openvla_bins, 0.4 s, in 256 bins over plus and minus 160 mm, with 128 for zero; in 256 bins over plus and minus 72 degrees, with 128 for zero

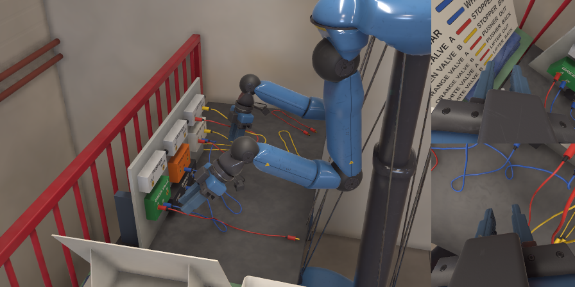R 70 -12 1825, -23 88 42, -42 -48 77, 28. L -81 167 1345, -70 67 24, -21 -51 83, 28. Base. Camera 1157, -3 -85 -53

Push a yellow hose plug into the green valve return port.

167 112 168 130 90 107 77 128 128 128 128 128 128 76 128 128 128
